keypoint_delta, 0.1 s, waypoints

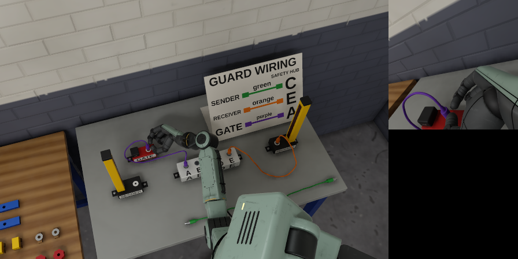R -190 1318 741, -79 54 -30, -30 9 95, 3, tips 24 40 128, 25 70 133, 8 55 76, -14 51 68. Base. Camera 1376, -1 85 53, 100 1 0

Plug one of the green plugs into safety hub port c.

R520490505502499493498501507t499494500i498508498m500498508r500498507 B500500500
